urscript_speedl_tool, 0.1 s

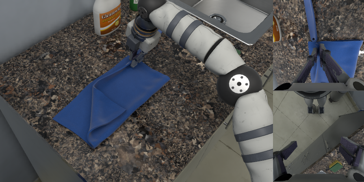R 486 490 366, 0 100 0, -100 0 -5, 120. L 29 624 619, -12 97 21, 72 23 -66, 7. Camera 1578, 4 79 62, 100 -5 0

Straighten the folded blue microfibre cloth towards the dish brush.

speedl(in_tool([0.000, 0.000, 0.000, 0.00, 0.00, 0.00]), a=5) # right
rq_move(0) # right
speedl(in_tool([0.000, 0.000, 0.000, 0.00, 0.00, 0.00]), a=5) # left
rq_move(238) # left
